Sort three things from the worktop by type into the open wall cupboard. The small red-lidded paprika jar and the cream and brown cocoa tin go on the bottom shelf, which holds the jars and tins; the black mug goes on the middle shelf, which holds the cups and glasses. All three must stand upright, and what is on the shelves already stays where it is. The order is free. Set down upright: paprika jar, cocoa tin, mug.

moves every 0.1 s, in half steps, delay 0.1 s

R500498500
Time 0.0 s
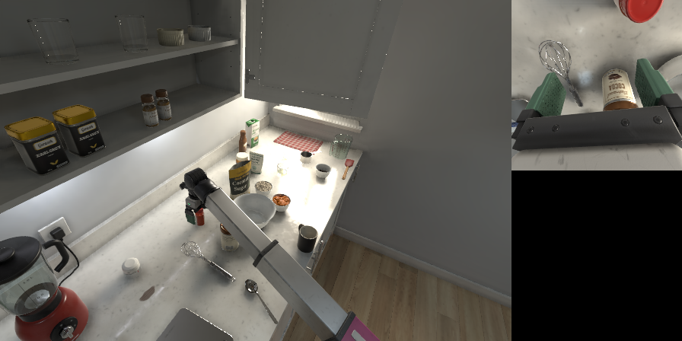C534 R446699454500600500550500587094e465657438

R514492493503502505500
R530486485505504512500
R547478476510508519500
R563472470517510525500
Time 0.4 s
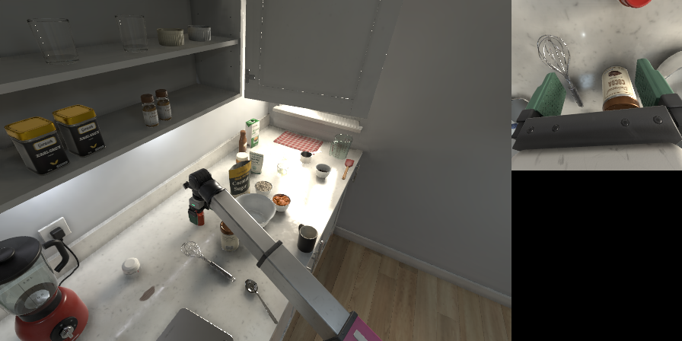C534 R451697452494600503552500586094e470656435

R572470464520512527500
R577474461520514527500
R577482461522514528500
R573488460522514528500
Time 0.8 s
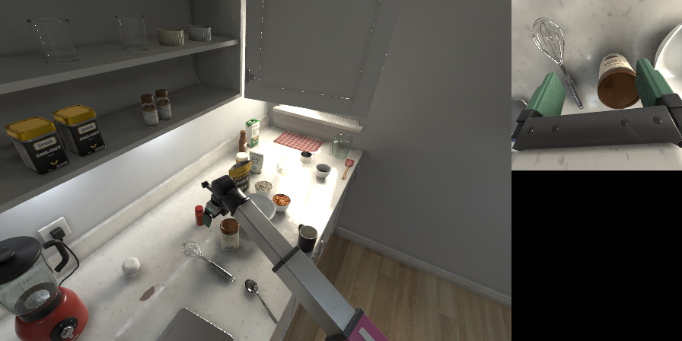C534 R467691444475595519560499580094e493654421

R567498458523514526500
R561508459523514524500
R557518460525514524500
R550530463525514526500
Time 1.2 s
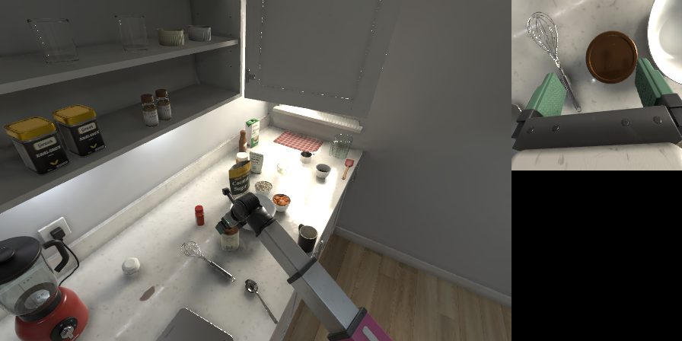C534 R481692435461584538568499573094e515659403

R541536465523512524500
R535536467520510521500
R525530473516508518500
R519524480513506513500
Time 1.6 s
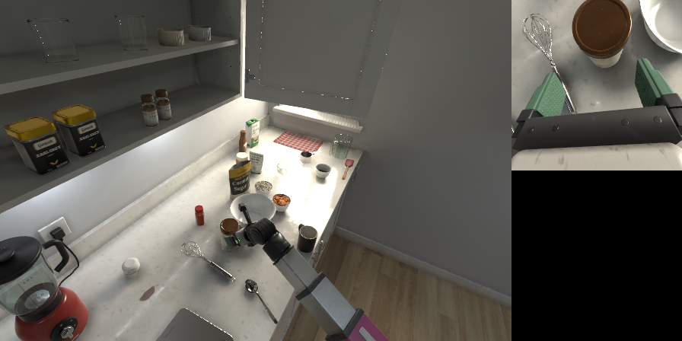C534 R490700428451569554574500567094e530673387

R513516487508504508500
hold
R500500500
hold
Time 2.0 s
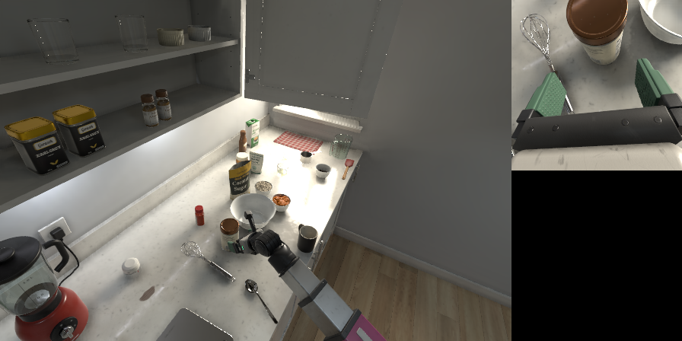C534 R492702425449563559576500565094e535680380

hold
R497506505503500503500
R494516515509502506500
R490524524514502511500
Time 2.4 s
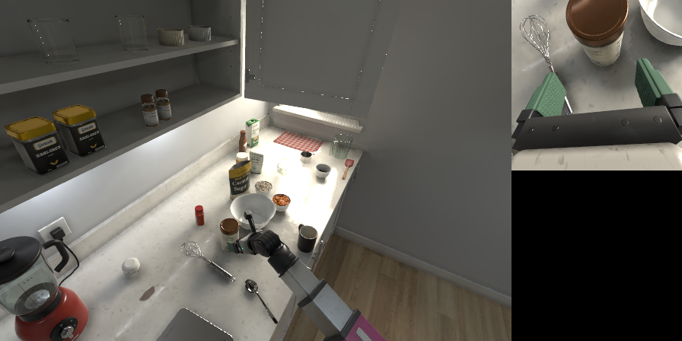C534 R492704426448561560576500565094e534681381

R485528529515502514500
R482528533516502512500
R479524536514504511500
R477520536512502509500
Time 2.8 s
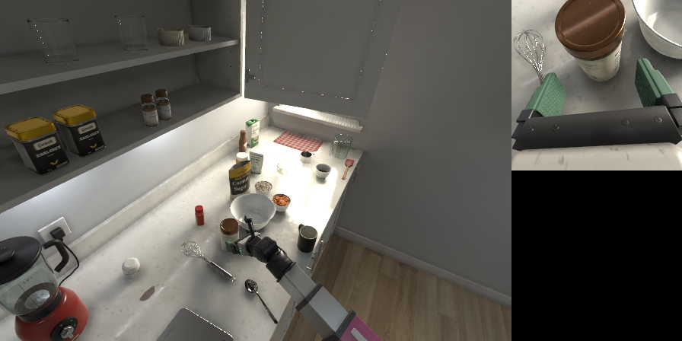C534 R489710433445549567577500564094e534691383

R478516534509502506500
R481510528507500506500
R482508524505500505500
R483506519
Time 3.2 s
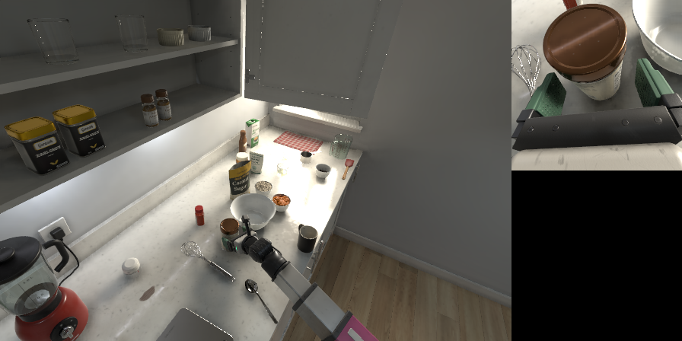C534 R484713440443542570578500563094e530697388

R486502515
R491500510502500500500
hold
hold
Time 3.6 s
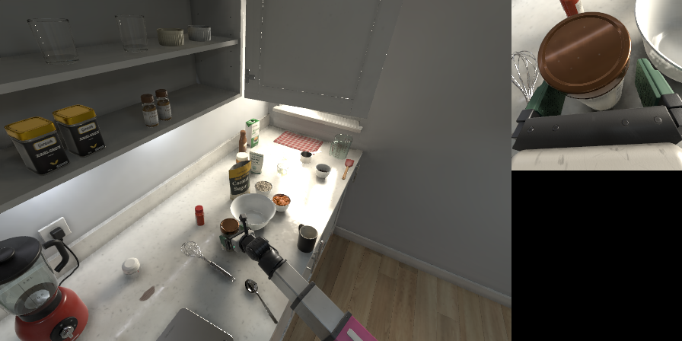C534 R482714443442540571578500563094e528699391

hold
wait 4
R498496500500500500460
R498496500500500500460
R500498500500500500460
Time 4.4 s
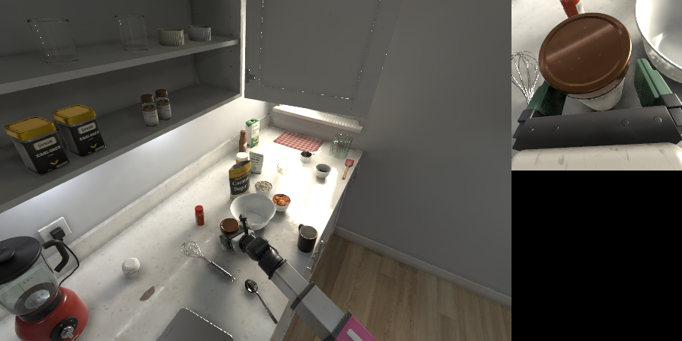C534 R481714443442540571578500563078e528699391

R500500502500500500490
R500496502500500500490
R500478500500500500490
R498456500
R494430499500498500500
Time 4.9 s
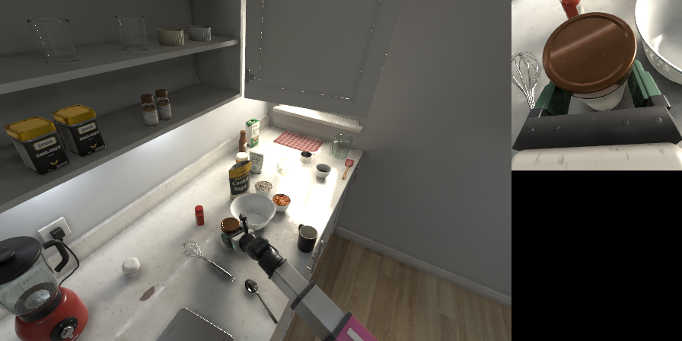C534 R482712443442540571578500563077e528697391

R488412499500494500500
R480400497500490500500
R474394498500486500500
R474392504502484500500
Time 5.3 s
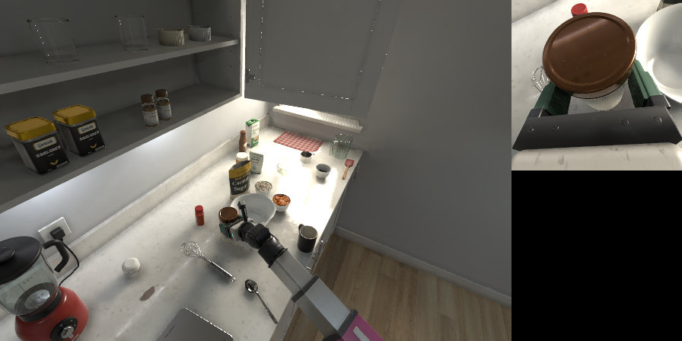C534 R479695442440541568575500566077e526682392

R478394513501482502500
R486396523500484502500
R492396533500486500500
R497398540502486500500
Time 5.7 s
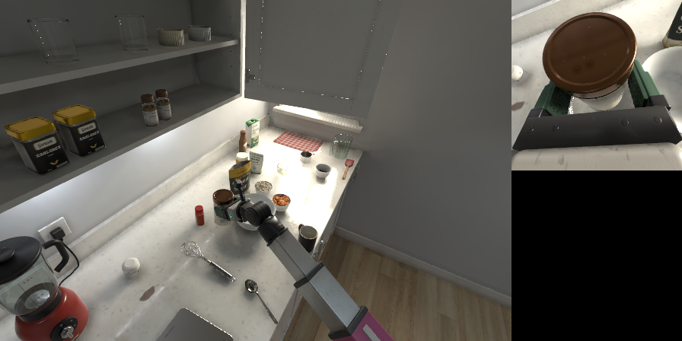C534 R475672445432541560566500575077e525662399

R500400543502486500500
R503400546500488500500
R503400548500488502500
R504402550500490502500
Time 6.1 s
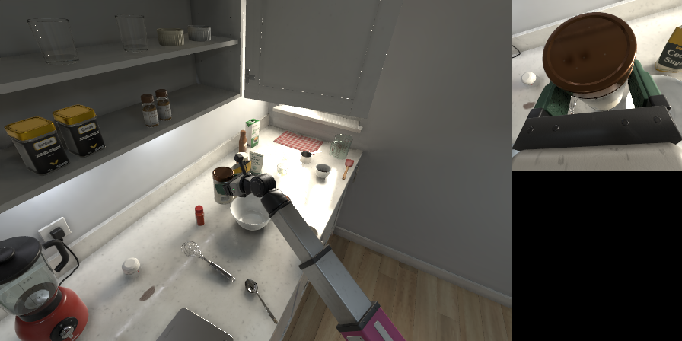C534 R475650454426541553559500581077e526642411

R504402550502490500500
R503404550502490500500
R503402548500490500500
R503404548500490500500
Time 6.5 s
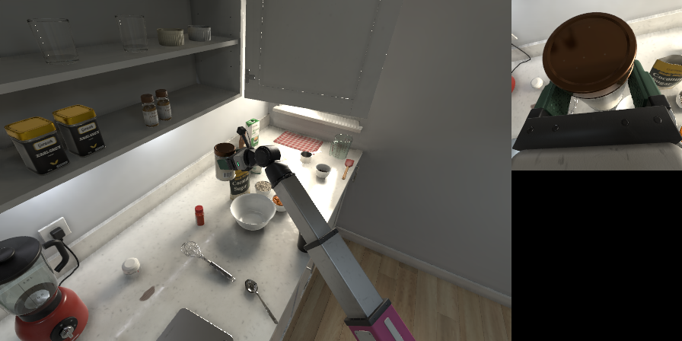C534 R476630465422541547552500586077e528623425

R503402550502490500500
R495404546501492502500
R488406540500492502500
R484416531
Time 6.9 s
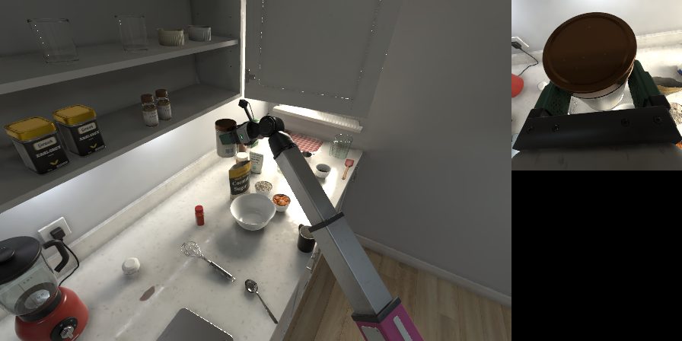C534 R476609475419541542545500589077e528603438

R480430524500498500500
R480444516
R481458510
R489476504
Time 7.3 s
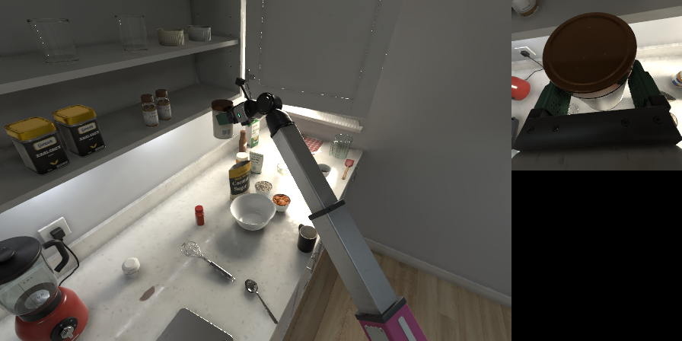C534 R473594481418541539543500590077e525589445

hold
hold
hold
R493476503
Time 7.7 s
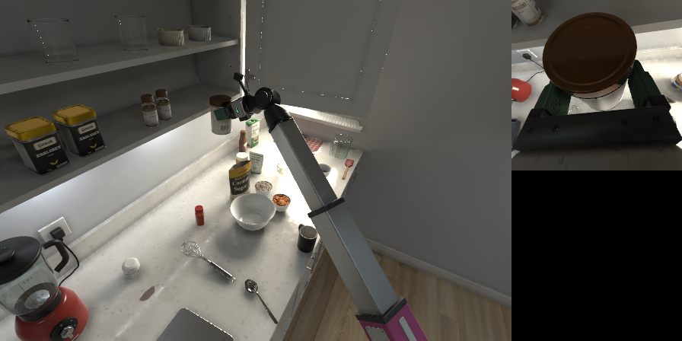C534 R471591482418541540543500590077e524586446

R486450507
R477432511
R472430514
R468442515
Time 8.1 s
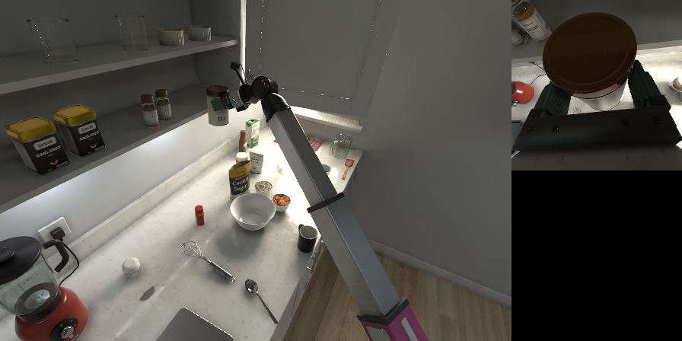C534 R468581484418541539543500590077e521578447

R463460518
R448480527
R437494532
R432500533
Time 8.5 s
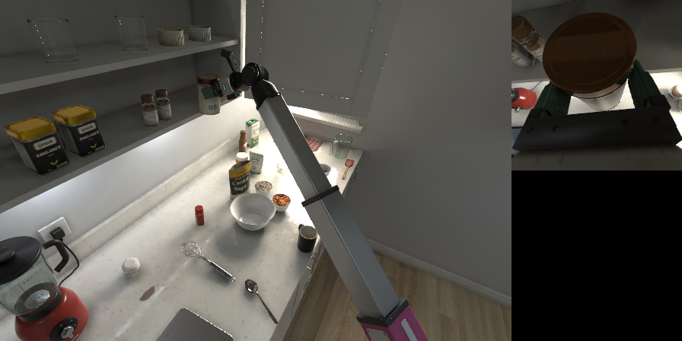C534 R458574489418541539543500590077e513569452

R437500530
R444502528
R451502525
R458500521
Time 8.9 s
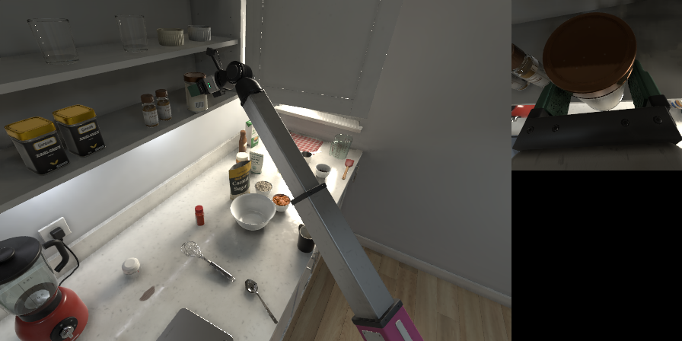C534 R446575495418541540543500590077e500570459

R465500516
R475504510
R482504508
R489502504
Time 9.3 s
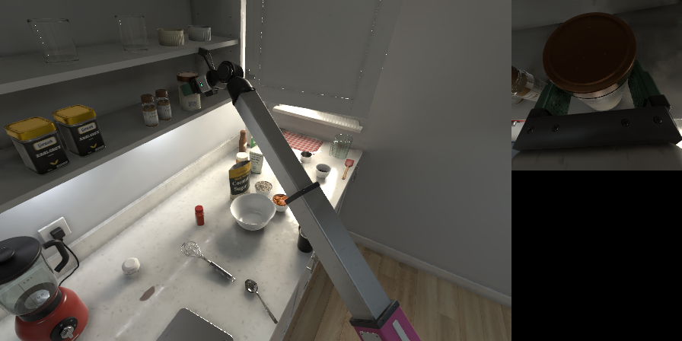C534 R439576499418541539543500590077e493570463

hold
R500498500
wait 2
R500502500
R500508500
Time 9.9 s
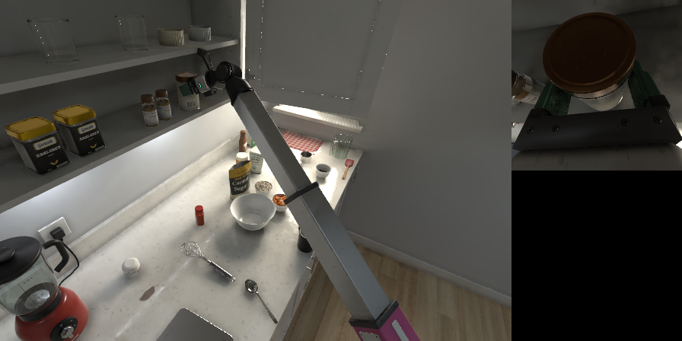C534 R438576499418541540543500590077e492571464

R498498500
hold
hold
hold
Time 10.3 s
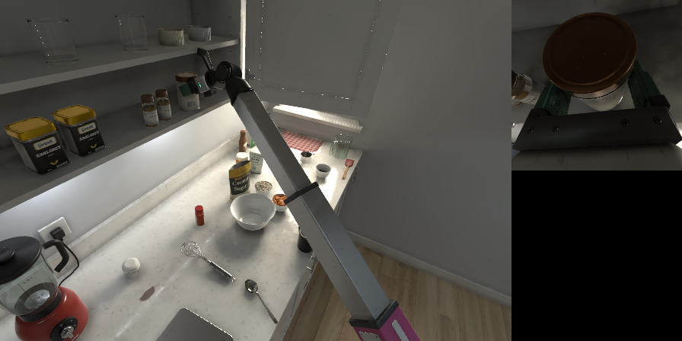C534 R438576499418541540543500590077e491571464

hold
hold
R500498500500500500517
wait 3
R500498498
R519498490
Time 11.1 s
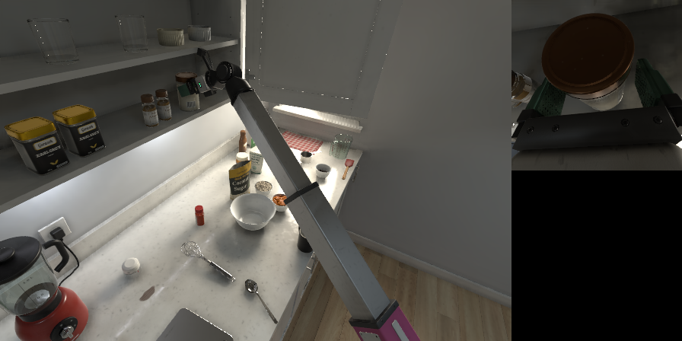C534 R438576500418541540543500590094e492571464

R542498477
R566498464
R582498456
R587502455
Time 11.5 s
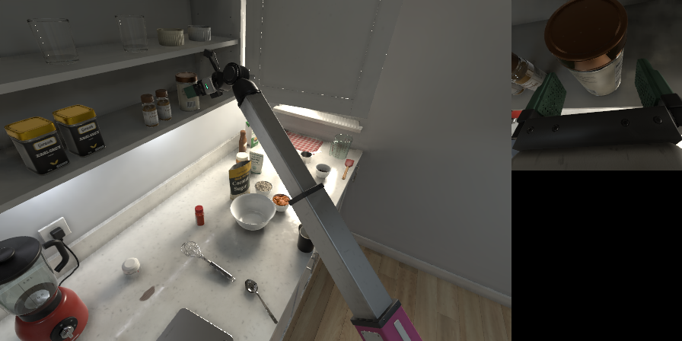C534 R446576496418541540543500590094e500571460

R582508460500500498481
R564522464499502498500
R545540466499502496500
R528566470497504493500
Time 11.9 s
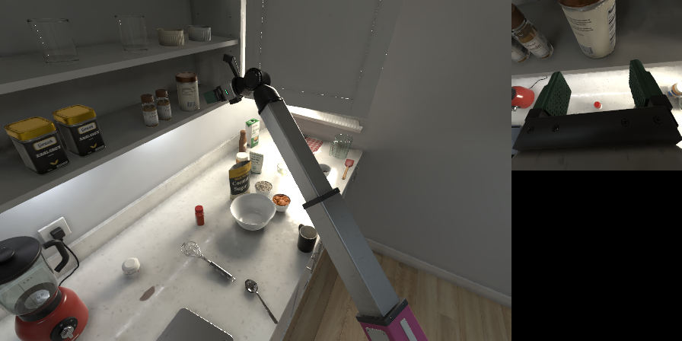C534 R464579487418541540544500590075e516574451

R517588471496508493500
R506602473496508493500
R500608475496508491500
R495608476494508490500
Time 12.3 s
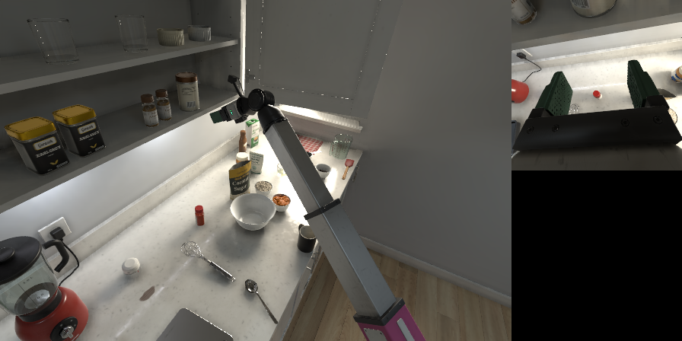C534 R468597480422546542548500588075e519589443

R493610478494508490500
R491610479494508490500
R489608479494508490500
R487608478494510490500
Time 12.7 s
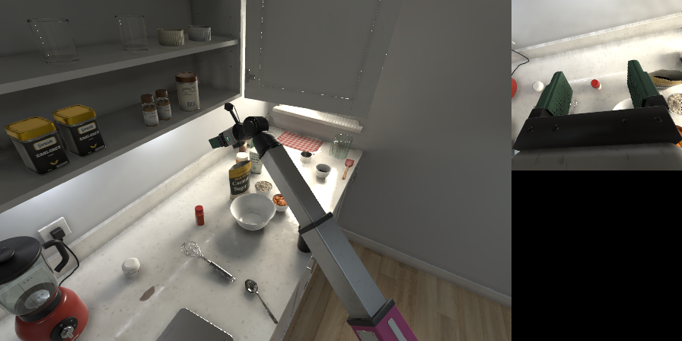C534 R467621476428553545553500585075e516608437

R486610480494510490500
R488610483494508490500
R486610482494508490500
R486608480494508490500
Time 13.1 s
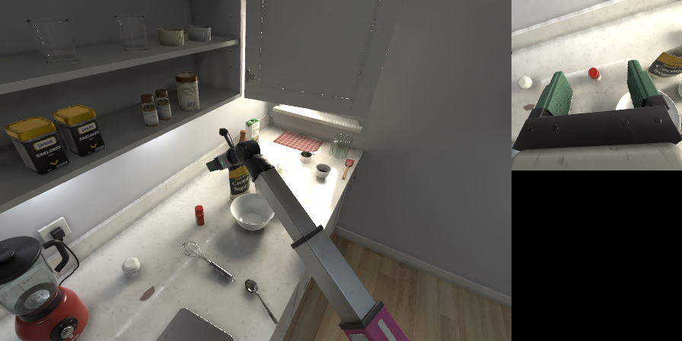C534 R464645472435560547559500581075e511628432

R486608480492508492500
R486608480492508492500
R484608482494508492500
R484608482494508492500
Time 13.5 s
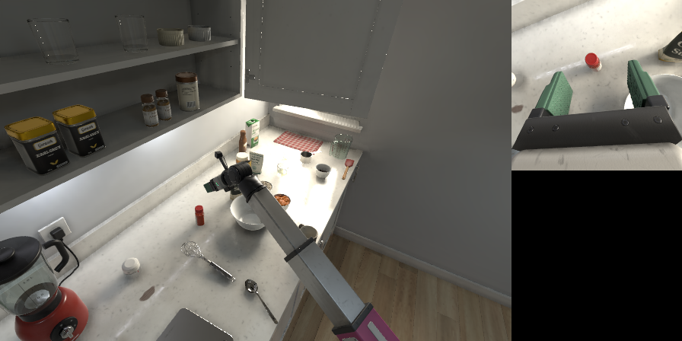C534 R461669468442566548564500577075e505647427

R486604482492508492500
R486596482494508492500
R487586485494506492500
R491570487496506493500
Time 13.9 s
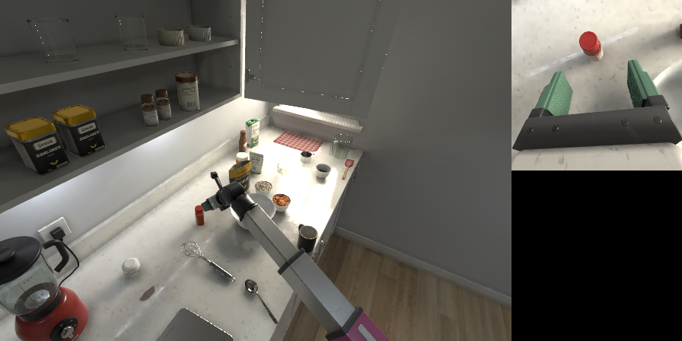C534 R458692464448571548568500573075e500665424

R492554490497504495500
R496532493499502498500
hold
hold
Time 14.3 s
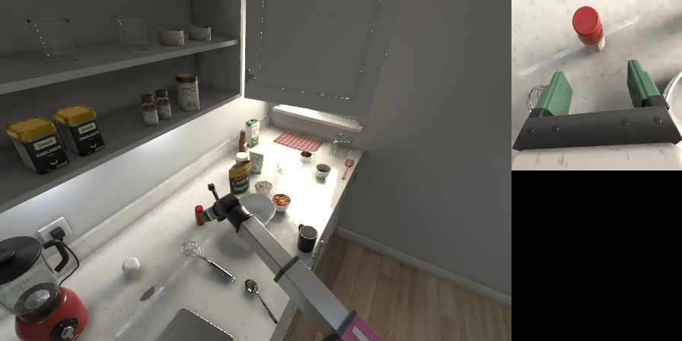C534 R456705462452574548570500571075e497675422

hold
R485510511505500505500
R470522522511500513500
R460530530515500516500
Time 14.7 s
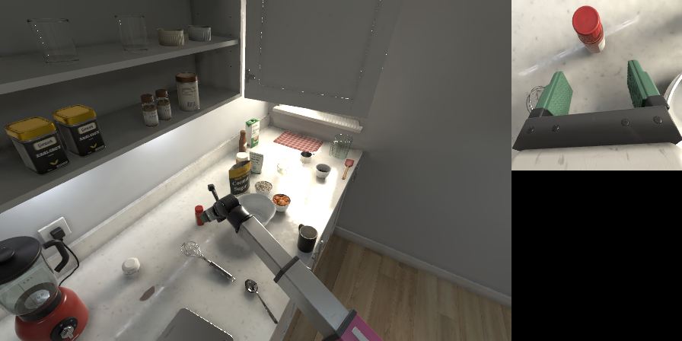C534 R455706463451573549570500571075e496677422

R456532531515500516500
R458532531513500513500
R464530529510500509500
R472524524507500506500
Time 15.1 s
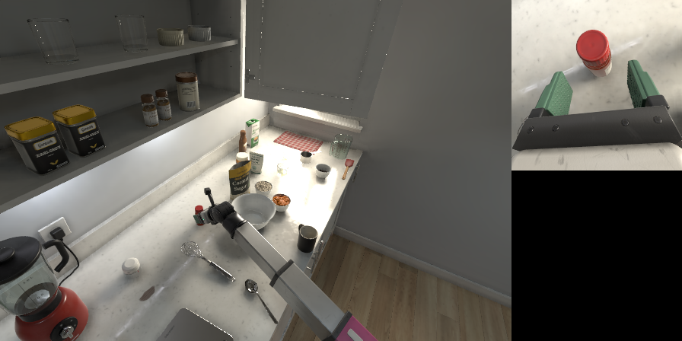C534 R446713469444561555570500571075e492688425

R476520521503500505500
R481516518501500502500
R487512513
R492504506
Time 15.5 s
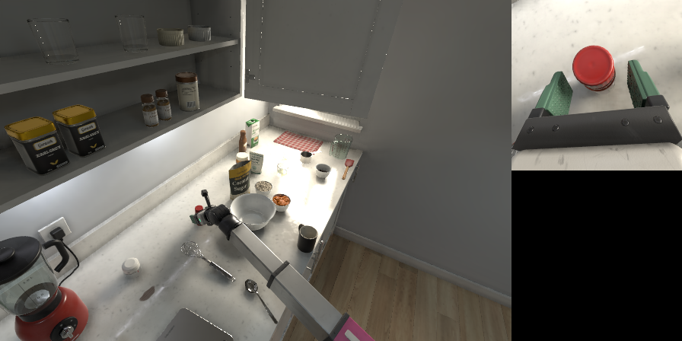C534 R441718474442558557570500571075e487694429

R498500501
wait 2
R500498500500500500460
R500498500500500500460
R498498500500500500460
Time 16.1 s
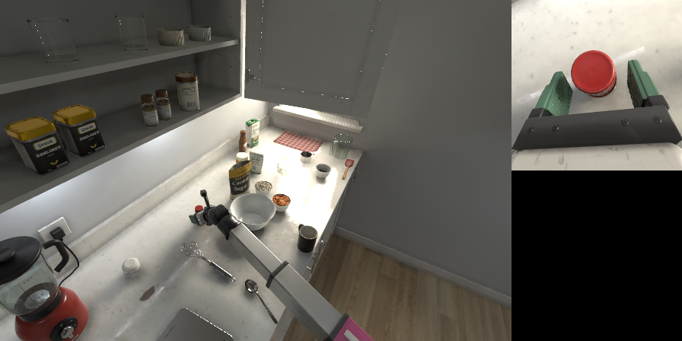C534 R440719475442558558570500571075e486695430

R498498500500500500460
R500498500500500500460
R500498500500500500490
R500488500500500500490
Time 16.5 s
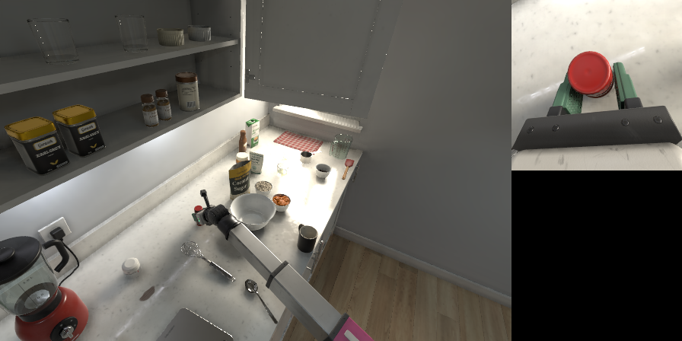C534 R440719475442558558570500571042e486695430

R500472500500500500490
R503448503
R509426506
R516412510500498500500
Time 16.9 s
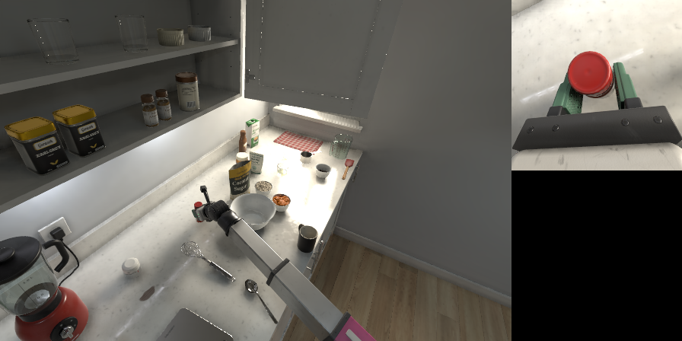C534 R441711475442558557570500571042e487690430

R524404518502496500500
R533404524502494500500
R540406530500494500500
R544408533500494500500
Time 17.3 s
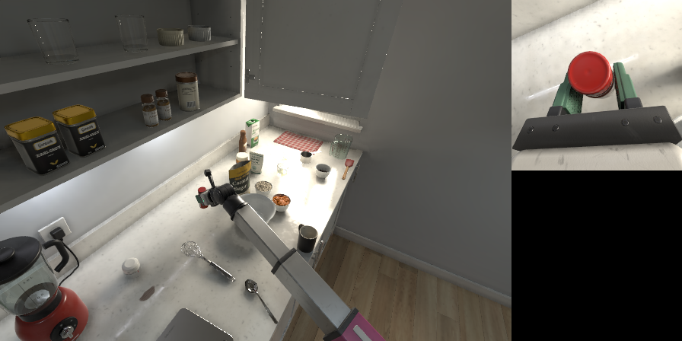C534 R447691480440557556568500573042e492672434

R546410533500494500500
R546408533500494500500
R544410533502494500500
R546410533502494500500
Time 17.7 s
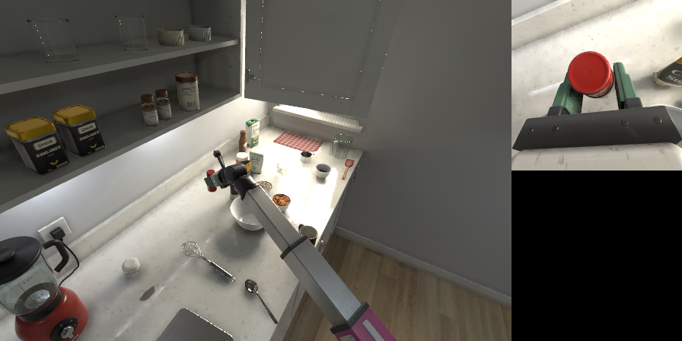C534 R456672487438558553565500576042e501654442

R546410531500494502500
R547412534500496502500
R546410533500494500500
R545410535500494500500
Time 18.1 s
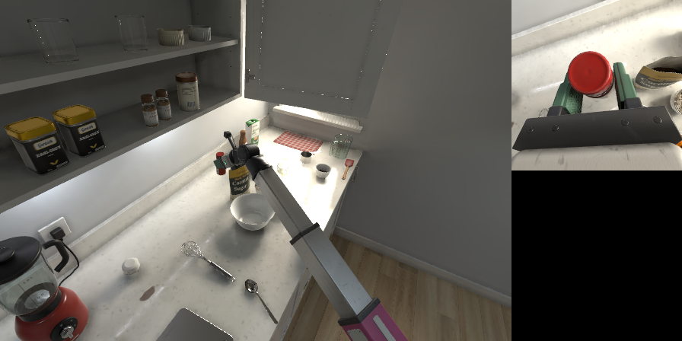C534 R467653494435557550561500579042e511637450

R543410535500494500500
R543412535500494500500
R544408533502494500500
R541408534502496500500
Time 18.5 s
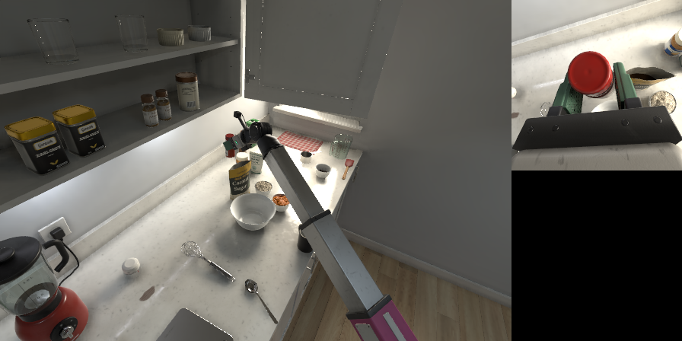C534 R477634502433558547557500582042e521619459

R539408534500496500500
R533408535500496500500
R523406532500494500500
R510412529
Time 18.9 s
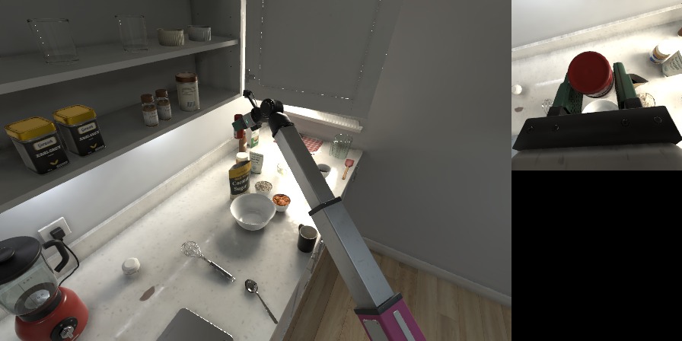C534 R485614509431557545555500584042e529601468

R498422526
R489436520
R485450513
R486466507
